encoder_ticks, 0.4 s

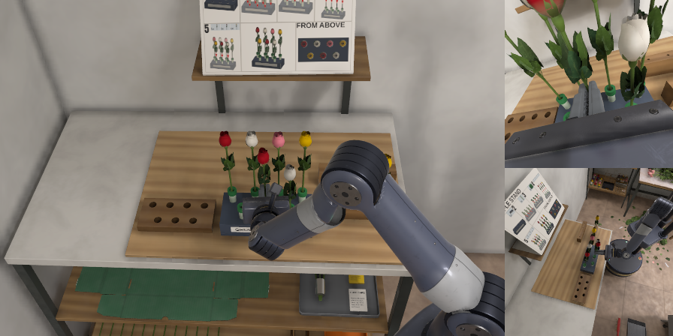R joints -23 52 92 78 -59 -38, 634 36 975, 74 -60 -31, -63 -77 0, 4. Torso joints 529. Base. Camera -80 624 2014, 55 -42 -72, -65 -76 -5
1791,2638,3092,2935,1375,1620,4,529,0,0,2048

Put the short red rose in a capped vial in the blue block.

1792,2659,3089,2924,1372,1641,0,529,0,0,2048
